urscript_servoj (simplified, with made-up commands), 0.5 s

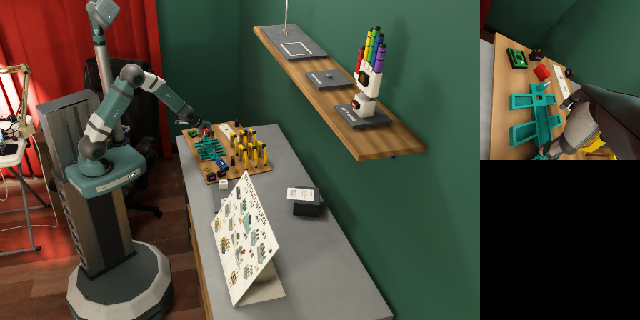R joints -88 35 108 -2 -21, 80 590 75, 22 6 -97, -25 97 1, 51, tips 15 2 124, 15 92 125, 6 44 74. Torso joints 602. Base. Camera 1543 -539 1258, -60 55 -58, 68 73 0
servoj([-1.5326, 0.6153, 1.8779, -0.0392, -0.3625])
rq_move(119)
set_thumb([0.015, 0.002, 0.124])
set_index([0.015, 0.092, 0.125])
set_middle([0.006, 0.044, 0.074])
set_torso([0.602])
set_base([0.000, 0.000, 0.0000])

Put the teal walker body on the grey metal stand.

servoj([-1.5306, 0.6577, 1.8601, -0.0646, -0.4015])
rq_move(117)
set_thumb([0.015, 0.001, 0.124])
set_index([0.015, 0.093, 0.125])
set_base([0.000, 0.000, 0.0001])
